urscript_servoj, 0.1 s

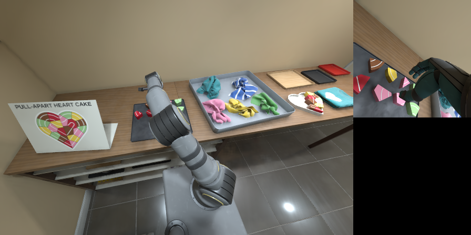R joints -53 39 -47 80 13 39 27, 599 158 169, -1 0 -100, 97 -23 -1, 44, tips 13 11 104, 18 68 106, 3 68 105. Torso joints 562. Base. Head -10 52. Camera 14 146 678, 61 -11 -79, -17 -98 0
servoj([-0.9247, 0.6887, -0.8233, 1.4010, 0.2256, 0.6721, 0.4658])
rq_move(115)
set_thumb([0.013, 0.011, 0.104])
set_index([0.018, 0.068, 0.106])
set_middle([0.003, 0.068, 0.105])
set_torso([0.562])
set_base([0.000, 0.000, 0.0000])
set_head([-0.1755, 0.9066])

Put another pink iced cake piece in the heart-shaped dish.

servoj([-0.9278, 0.6910, -0.8232, 1.4059, 0.2257, 0.6664, 0.4686])
